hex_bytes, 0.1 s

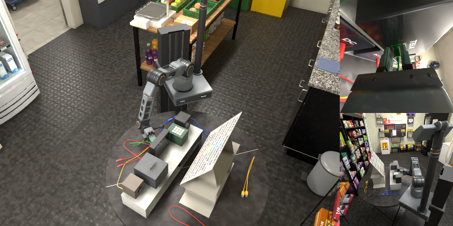R -80 1394 1090, 47 0 -88, -1 -100 0, 22. Base. Camera 1535, 1 72 70, 100 -1 0

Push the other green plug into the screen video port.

800800800800800800C44800800800
